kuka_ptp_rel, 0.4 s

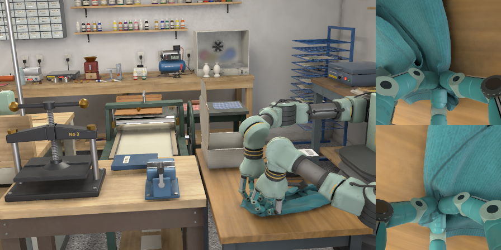R joints 91 0 -88 62 -127 112 120, 570 42 13, 0 0 -100, 8 100 0, 2, tips 0 -11 142, 8 4 141, -7 3 141. L joints 73 36 -62 93 -128 108 134, 549 132 19, 6 -37 -93, -41 84 -36, 2, tips 0 10 143, 7 -4 142, -8 -4 143. Torso joints 267. Base. Camera 853 1266 622, -6 -96 -27, -100 7 -3

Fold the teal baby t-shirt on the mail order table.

R: PTP_REL {A1 -0.03, A2 0.00, A3 0.02, A4 0.39, A5 -0.03, A6 0.03, A7 0.37}
R: GRIP(14.0)
R: SET_thumb({thumb_x 0.0, thumb_y 1.3, thumb_z -0.1})
R: SET_index({index_x -1.6, index_y -0.3, index_z -0.7})
R: SET_middle({middle_x 1.1, middle_y -0.5, middle_z -0.5})
L: PTP_REL {A1 0.01, A2 -0.02, A3 -0.01, A4 -0.07, A5 0.01, A6 0.00, A7 -0.05}
L: GRIP(17.6)
